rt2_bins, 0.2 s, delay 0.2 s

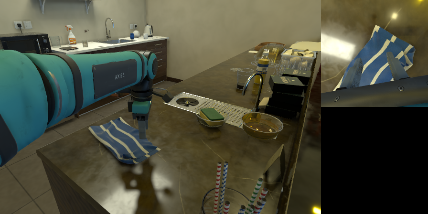R 692 247 65, 0 0 -100, -83 -56 0, 50. Camera 286 -139 424, 71 55 -44, 61 -79 0

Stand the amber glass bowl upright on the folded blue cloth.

0 128 128 128 128 128 128 139
